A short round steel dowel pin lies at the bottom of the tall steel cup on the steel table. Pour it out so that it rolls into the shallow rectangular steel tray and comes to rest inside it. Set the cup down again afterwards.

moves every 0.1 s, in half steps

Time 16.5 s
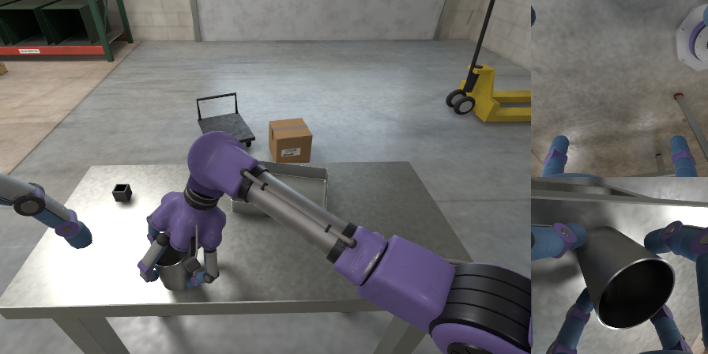C539 R453631341458591493426470560082t500444679i546500679m500545679r454500679 L428562286500600500585500552195t500610679i610500679m500390679r390500679

Rt500506500i501500500m500495500r505500500
Rt500506500m500495500r505500500
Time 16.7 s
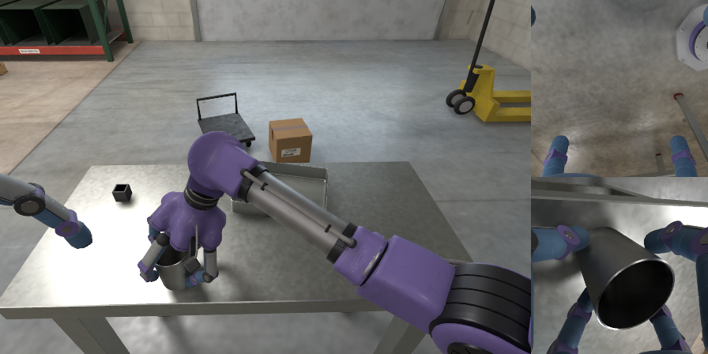C539 R453631341458591493426470560075t500448679i547500679m500543679r457500679 L428562286500600500585500552195t500610679i610500679m500390679r390500679

Rt500506500m500495500r506500500
Rt500506500m500495500r501500500
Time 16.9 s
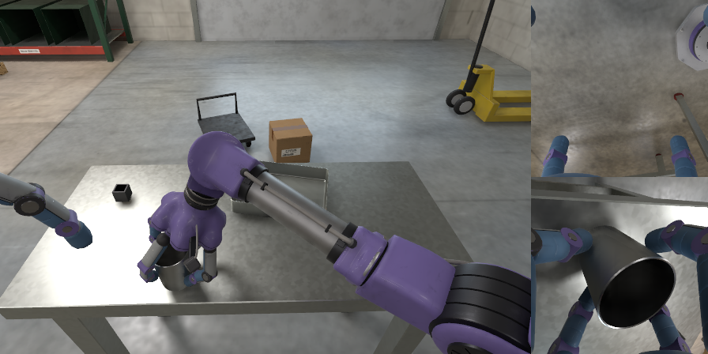C539 R453631341458591493426470560070t500451679i548500679m500540679r459500680 L428562286500600500585500552195t500610679i610500679m500390679r390500679

Rt500501500m500495500
Rt500502499i496500499m500497499r504500499
Rt500505498i491500498m500493497r510500497
